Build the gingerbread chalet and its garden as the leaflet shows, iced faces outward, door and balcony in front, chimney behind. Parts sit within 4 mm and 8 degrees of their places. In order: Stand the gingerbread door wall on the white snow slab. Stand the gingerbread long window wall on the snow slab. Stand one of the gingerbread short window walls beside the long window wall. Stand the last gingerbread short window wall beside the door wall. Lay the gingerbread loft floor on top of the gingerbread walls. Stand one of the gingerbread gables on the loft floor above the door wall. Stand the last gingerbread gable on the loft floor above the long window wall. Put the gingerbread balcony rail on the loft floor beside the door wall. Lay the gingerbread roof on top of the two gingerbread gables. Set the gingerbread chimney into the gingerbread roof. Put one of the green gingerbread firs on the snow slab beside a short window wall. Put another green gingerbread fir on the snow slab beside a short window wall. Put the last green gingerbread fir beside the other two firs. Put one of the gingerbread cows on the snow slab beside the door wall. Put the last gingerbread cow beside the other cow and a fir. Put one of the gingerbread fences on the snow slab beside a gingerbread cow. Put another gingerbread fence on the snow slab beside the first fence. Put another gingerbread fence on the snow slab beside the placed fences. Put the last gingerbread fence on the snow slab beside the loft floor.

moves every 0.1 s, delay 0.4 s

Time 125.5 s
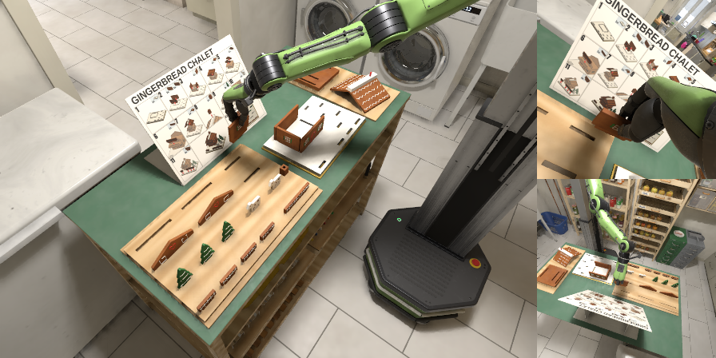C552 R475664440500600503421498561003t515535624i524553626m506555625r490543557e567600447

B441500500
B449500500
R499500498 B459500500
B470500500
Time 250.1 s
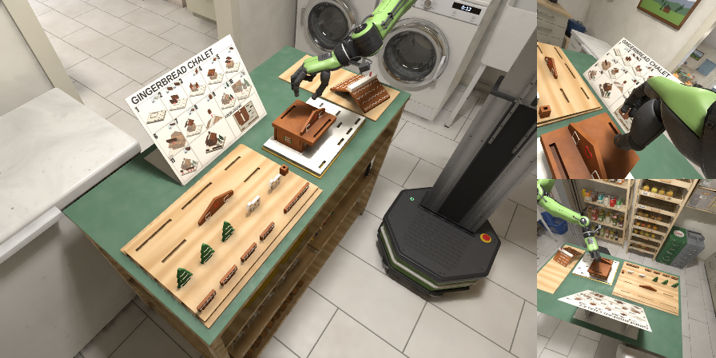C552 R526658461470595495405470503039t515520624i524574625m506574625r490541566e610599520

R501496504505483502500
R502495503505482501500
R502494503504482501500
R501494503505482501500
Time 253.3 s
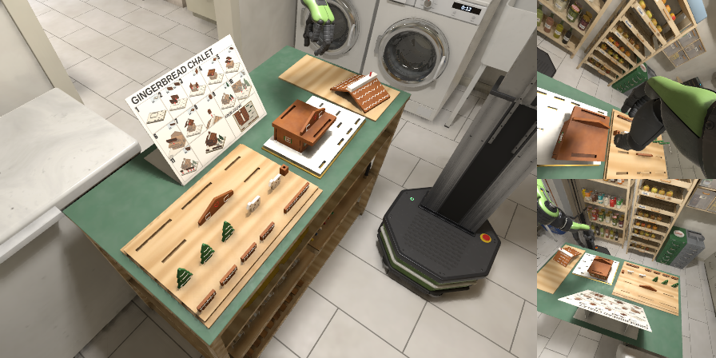C552 R531626474479596482558498419039t515520624i524574625m506574625r490541566e582542505

R501496500
hold
hold
B502500500
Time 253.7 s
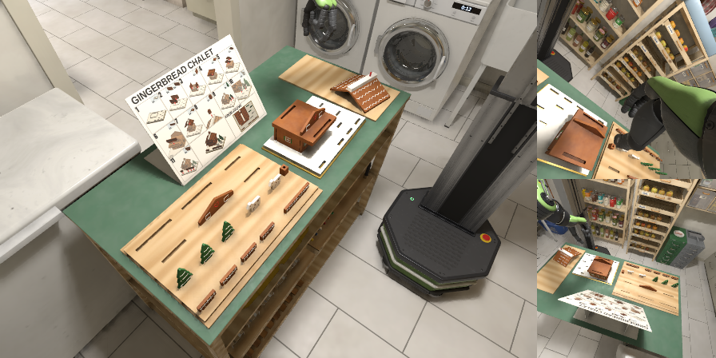C552 R531618476482595476577498437039t515520624i524574625m506574625r490541566e580540499

B508500500
B517500500
B527500500
B536500500
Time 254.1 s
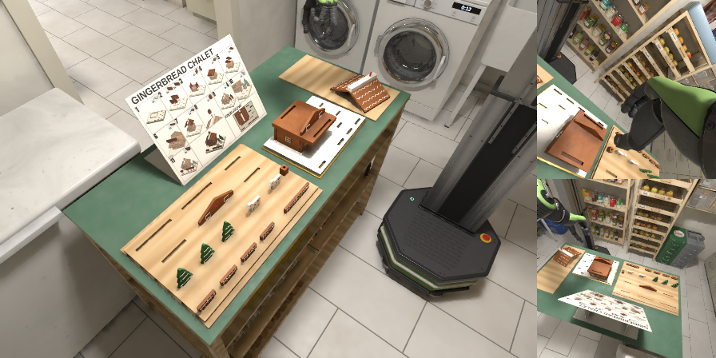C552 R531617476483595475580498439039t515520624i524574625m506574625r490541566e579540498

B544500500
B551500500
R500500499500500500500 B556500500
B561500500
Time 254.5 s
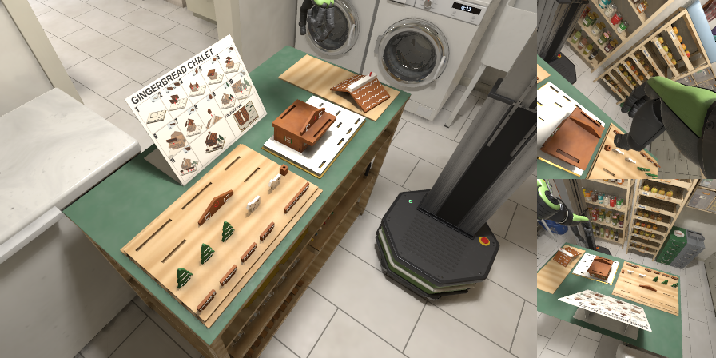C552 R528616471483595475579499439039t515520624i524574625m506574625r490541566e575540493

B566500500
B569500500
B571500500
B571500500
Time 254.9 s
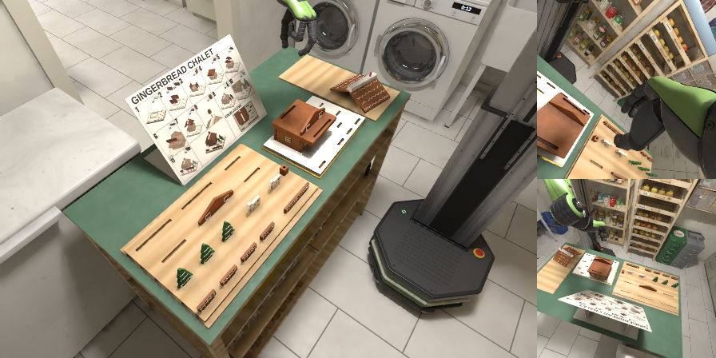C552 R514617454483595475579498439039t515520624i524574625m506574625r490541566e562540477

B570500500
B567500500
B563500500
B559500500
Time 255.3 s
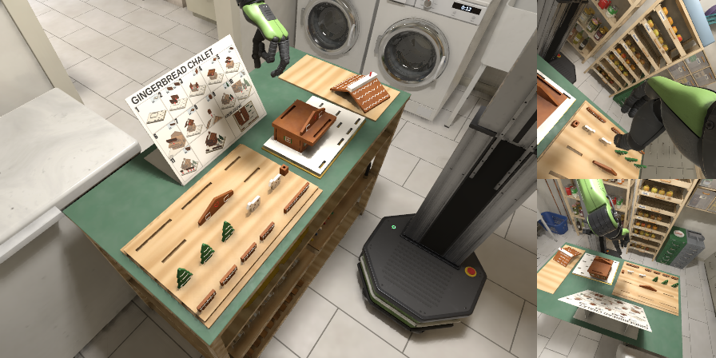C552 R496617431483595475579498439039t515520624i524574625m506574625r490541566e544540454

B554500500
B547500500
B539500500
B530500500
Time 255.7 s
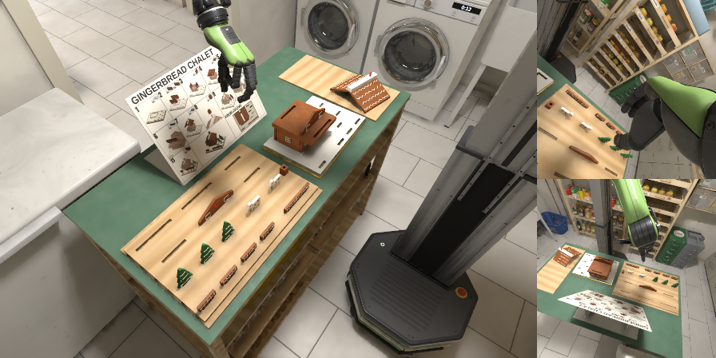C552 R477617408483595475579498439039t515520624i524574625m506574625r490541566e526540431

B522500500
B513500500
hold
hold
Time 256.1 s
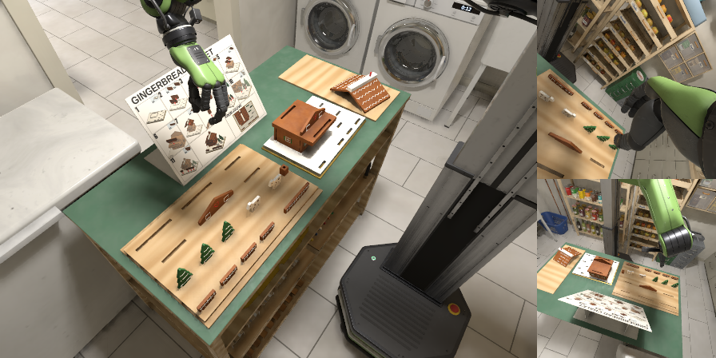C552 R464617392483596476579498439039t515520624i524574625m506574625r490541566e513540415

hold
hold
hold
hold
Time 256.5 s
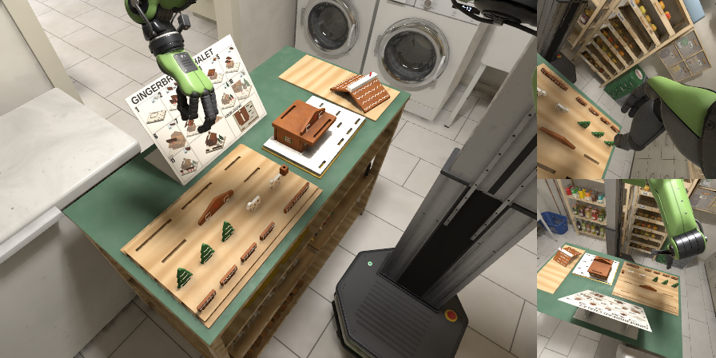C552 R460617387483595475579498439039t515520624i524574625m506574625r490541566e509540410

hold
hold
hold
R501500500
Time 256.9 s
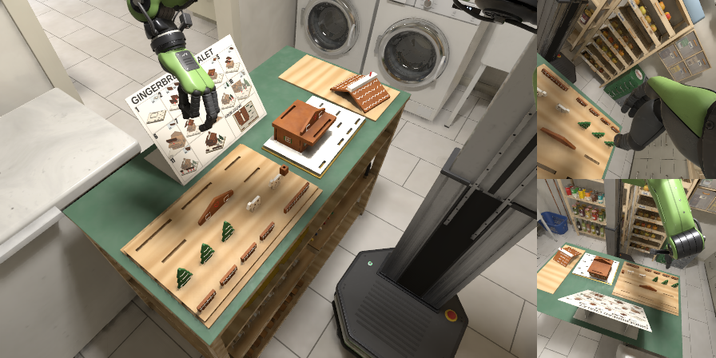C552 R461617388483595475579498439039t515520624i524574625m506574625r490541566e509540410

R500504499e500504500
R500509499e500509500
R500514500e500515500
R500519500e500519500
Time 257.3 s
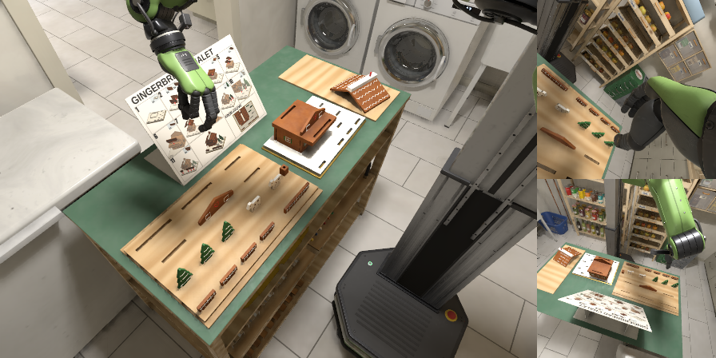C552 R461617388483595475579498439039t515520624i524574625m506574625r490541566e509540410

R500524500e500522500
R500528500e500523501
R500526500e500523501
R499524500e500523500
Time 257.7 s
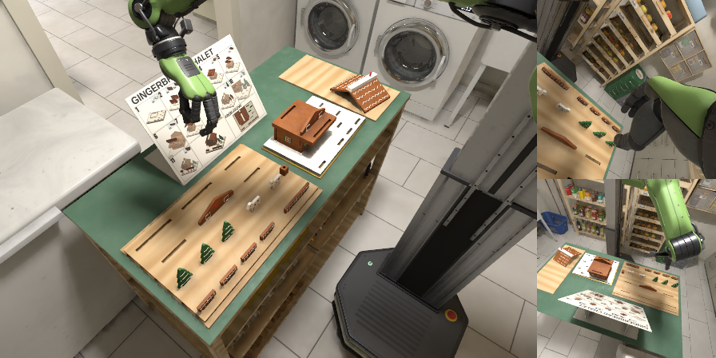C552 R461620388483595475579498439039t515520624i524574625m506574625r490541566e509544410

R499522500e500522500
R499522500e500522500
R499523500e500522500
R500523499e500522500
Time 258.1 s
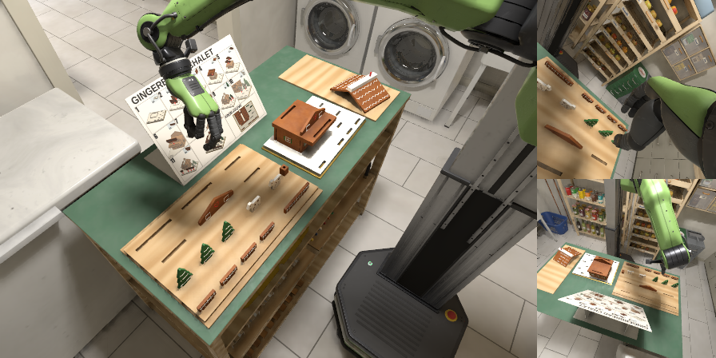C552 R461631388483595476579499439039t515520624i524574625m506574625r490541566e509554411

R500523499e500522500
R499522500e500522500
R499523500e500522500
R500524500e500522500
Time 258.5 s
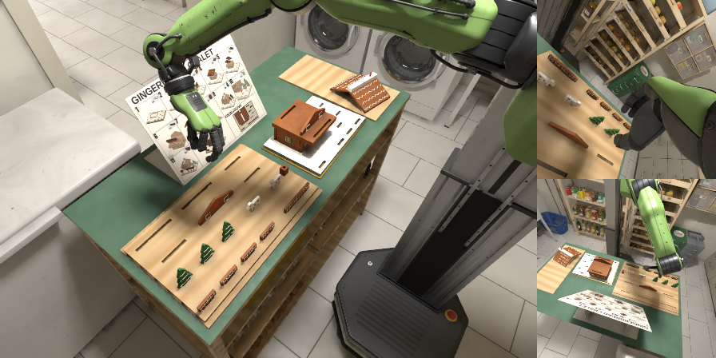C552 R461641388482595476579499439039t515520624i524574625m506574625r490541566e509564411

R500523500e500522500
R500522500e500522500
R499523500e500522500
R499523499e500522500
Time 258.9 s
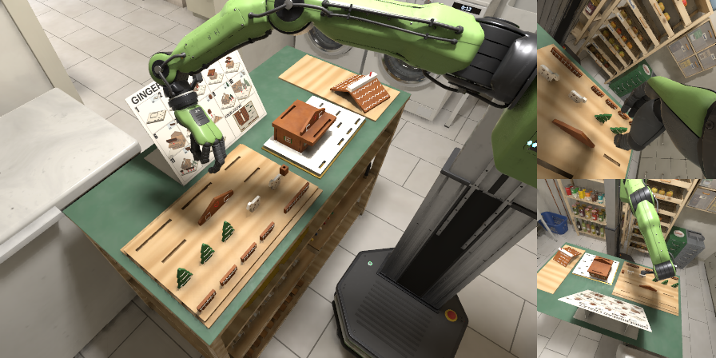C552 R461651388482595476579499439039t515520624i524574625m506574625r490541566e509574411

R500521499e500522500
R500517500e500521499
R500512500e500516500
R500507500e500509500
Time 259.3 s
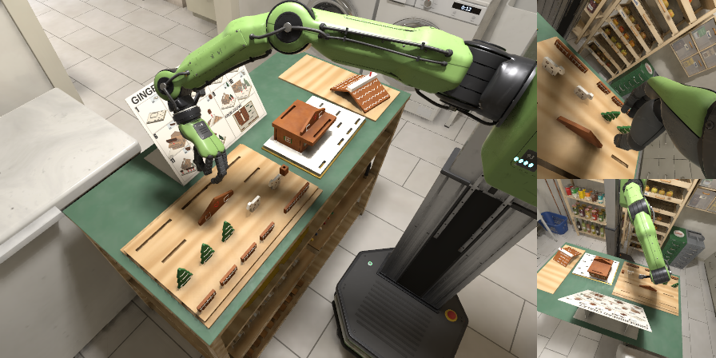C552 R461661388482595476579499439039t515520624i524574625m506574625r490541566e509584411

hold
hold
hold
hold
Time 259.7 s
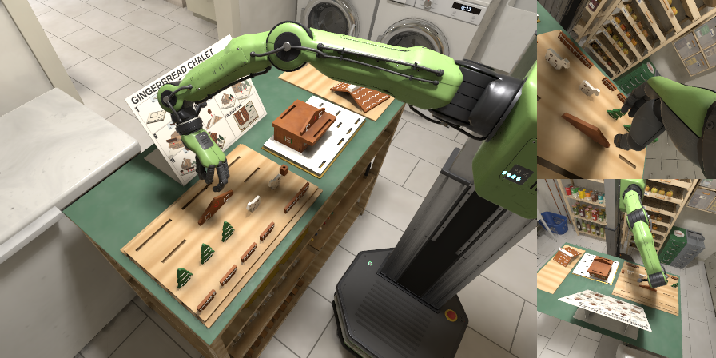C552 R461669388483595475579498439039t515520624i524574625m506574625r490541566e509592410

R501501500
R501502500
R502503500
R502504501
R502503501499501500500
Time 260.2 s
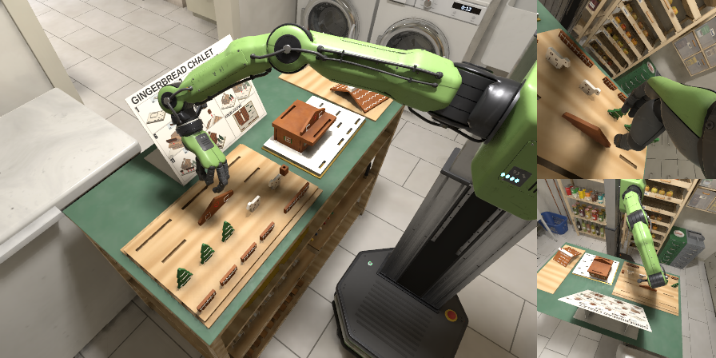C552 R461669388483595475579498439039t515520624i524574625m506574625r490541566e509593410

R501502501
hold
hold
hold
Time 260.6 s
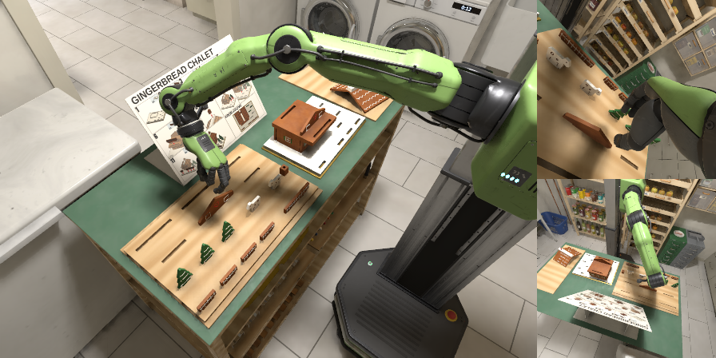C552 R461671388483595475579498439039t515520624i524574625m506574625r490541566e509593411

R501502500
R501508500e500508499
R500516500e500517499
R499523500e500523499
R499527500e500524500
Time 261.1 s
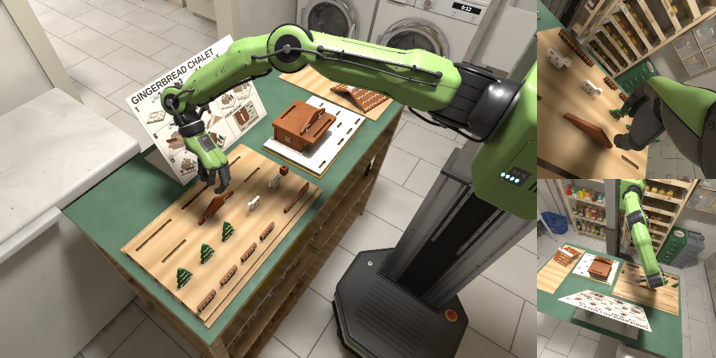C552 R462671388483595475579498439039t515520624i524574625m506574625r490541566e510594412

R500527500e500523500
R500525500e500523500
R500524499e500522499
R500521499e500522499
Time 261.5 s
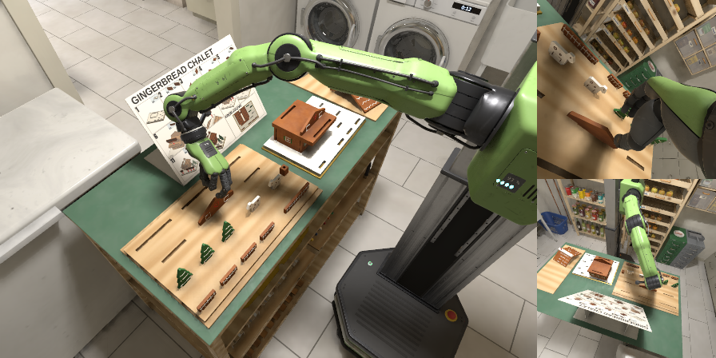C552 R462678388483595475579498439039t515520624i524574625m506574625r490541566e510600412

R499515500e500520499
R499506500
hold
hold
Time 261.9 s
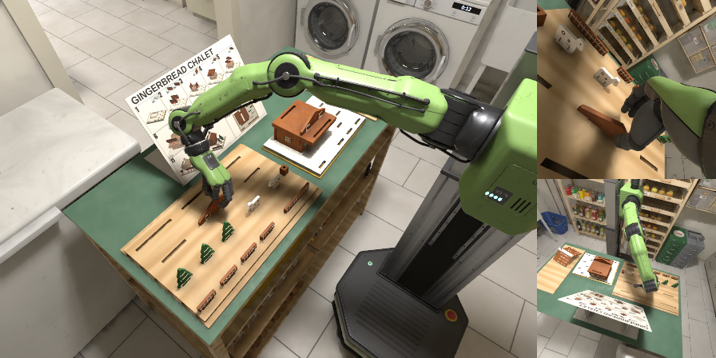C552 R462689388482595475579499438039t515520624i524574625m506574625r490541566e510610412

hold
hold
Rt500504500i500496500m500496500
Rt500505500i500495500
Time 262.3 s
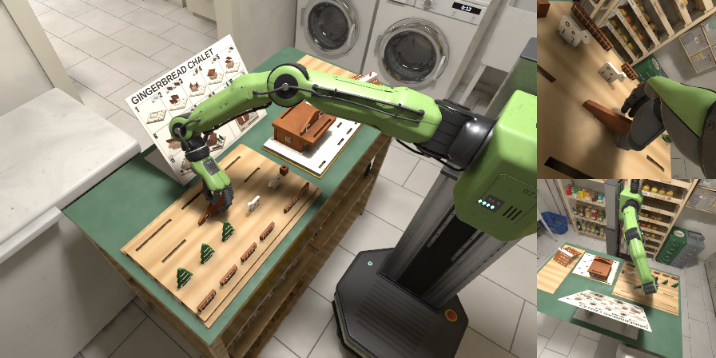C552 R461692388483595475579498439039t515520624i524574625m506574625r490541566e510615411

Ri500495500m500496500
Rt500504500i500495500m500496500
Rt500503500i500495500m500496500
Rt500503500i500495500m500496500
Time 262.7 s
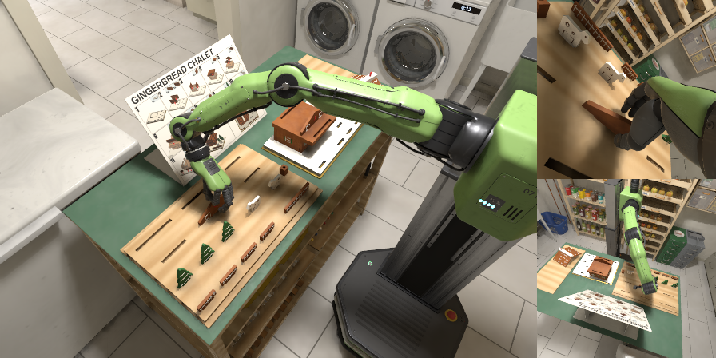C552 R462693388483595475579498439038t515520624i524573625m506573625r490541566e510615412

Rt500504500i500495500m500496500
Ri500495500m500496500
Rt499504500i500495500m500496500
Rt499504500i500495500m500496500
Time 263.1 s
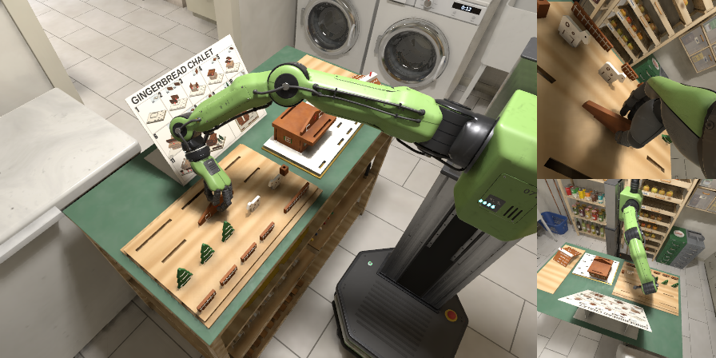C552 R462693388483595475579498439026t515526624i524566625m506568625r490541566e510615412

Rt500504500i500495500m500496500
Rt500504500i500495500m500495500
Rt500504500i500494500m500495500
Rt500504500i500495500m500495500
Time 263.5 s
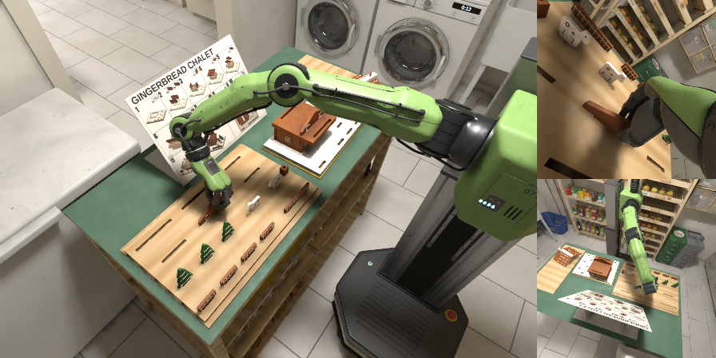C552 R462693388483595475579498439017t515530624i524560625m506563625r490541566e510615412

Rt500499500i500499499m500495500
Rm500495500
Rt500505499i499496499m500500499
Rt501511497i499494499m500500499r500500499
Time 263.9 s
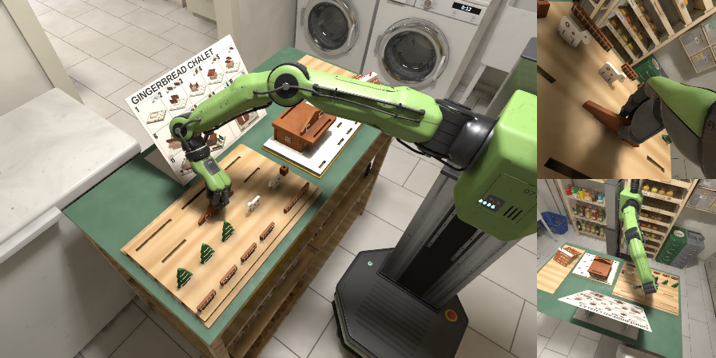C552 R462693388483595475579498439007t515534624i524555626m506557625r490541566e510615412

Rt501515496i498492498m500498498r500500497
Rt501512496m500496498
R500498500t501511497r500500497
R500494500i498492497r500500497e500494499
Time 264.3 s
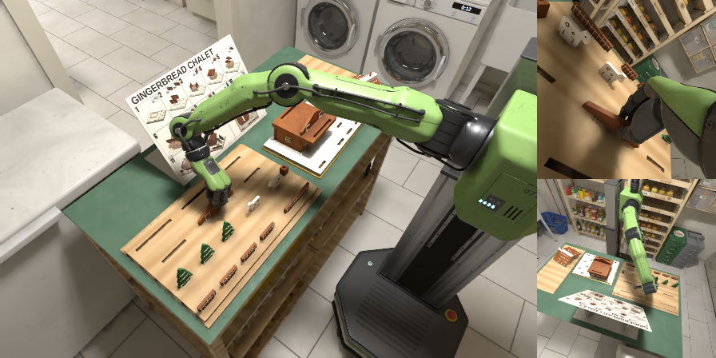C552 R462692388483595475579498439006t515532625i524553625m506553625r490541566e510615412

R500489500e500488499
R501484500r500500497e500483499
R501480500e500480499
R501477500r500501497e500478499
